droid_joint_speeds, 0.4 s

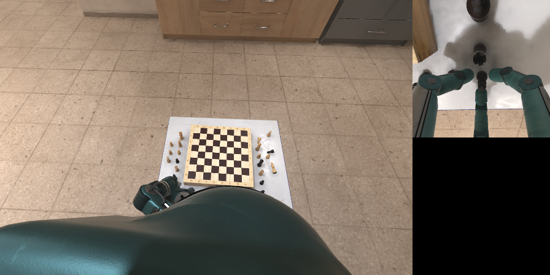R joints -71 -6 99 -40 -89 -96, 236 230 424, 0 0 -100, -97 25 0, 26, tips 0 -21 153, 19 11 153, -18 11 153. Torso joints 385. Camera 94 23 1264, 48 17 -86, 34 -94 0

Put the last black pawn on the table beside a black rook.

[-0.01, 0.01, 0.54, -0.03, -0.43, -0.35, 0.82, 0.000, 0.000, 0.000, 0.000, 0.000, 0.000, 0.000, 0.000, 0.000, 0.000]
